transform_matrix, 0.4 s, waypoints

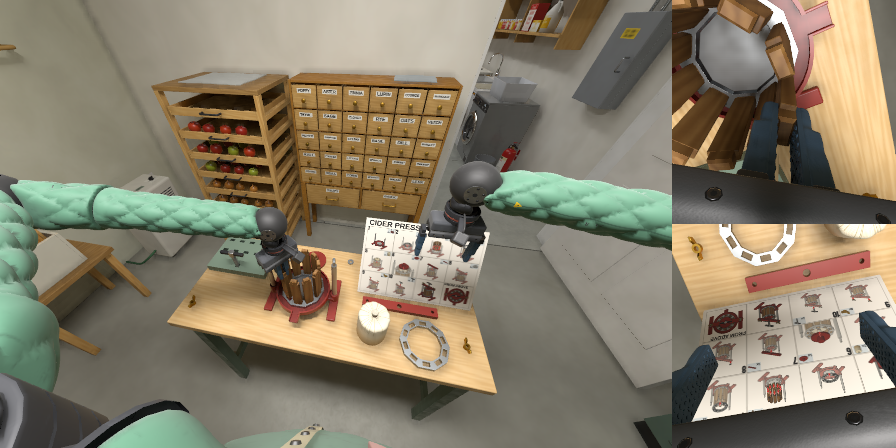R 568 -190 353, 0 0 -100, 0 100 0, 110. L 531 252 211, 0 0 -100, -81 58 0, 11. Camera 146 15 801, 73 13 -67, 17 -99 0
right matrix: -1.000 0.001 -0.002 0.568 0.001 1.000 -0.002 -0.190 0.002 -0.002 -1.000 0.353; gripper: 0.110
left matrix: -0.584 -0.812 0.000 0.531 -0.812 0.584 -0.001 0.252 0.000 -0.001 -1.000 0.211; gripper: 0.011

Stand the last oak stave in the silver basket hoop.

right matrix: -1.000 0.001 -0.001 0.567 0.001 1.000 -0.001 -0.189 0.001 -0.001 -1.000 0.354
left matrix: -0.584 -0.812 0.001 0.531 -0.812 0.584 0.000 0.252 0.000 -0.001 -1.000 0.205; gripper: 0.000
